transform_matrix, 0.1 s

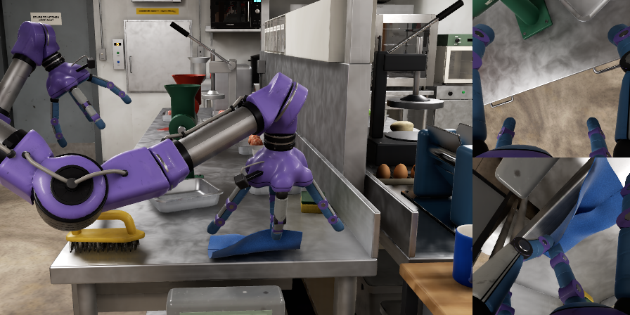R 642 -536 942, 12 13 -99, 65 74 17, 0, tips 0 -9 181, 128 0 172, 0 6 182, -128 0 172. L 629 153 1092, 46 -23 -86, -37 -93 5, 195, tips 0 110 179, 110 0 179, 0 -110 179, -110 0 179. Camera -88 -1166 1308, 68 70 -22, 71 -70 0
right matrix: -0.748 0.653 0.116 0.642 0.663 0.738 0.126 -0.536 -0.003 0.171 -0.985 0.942; gripper: 0.000; thumb: 0.000 -0.009 0.181; index: 0.128 0.000 0.172; middle: 0.000 0.006 0.182; ring: -0.128 0.000 0.172
left matrix: 0.806 -0.367 0.465 0.629 -0.292 -0.929 -0.227 0.153 0.515 0.047 -0.856 1.092; gripper: 0.195; thumb: 0.000 0.110 0.179; index: 0.110 0.000 0.179; middle: 0.000 -0.110 0.179; ring: -0.110 0.000 0.179

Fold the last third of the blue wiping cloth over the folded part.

right matrix: -0.752 0.659 0.012 0.652 0.660 0.752 0.005 -0.524 -0.005 0.011 -1.000 0.948; thumb: 0.000 0.006 0.172; index: 0.130 0.000 0.171; middle: 0.000 -0.015 0.170; ring: -0.129 0.000 0.171
left matrix: 0.805 -0.368 0.465 0.629 -0.291 -0.929 -0.230 0.153 0.516 0.050 -0.855 1.092
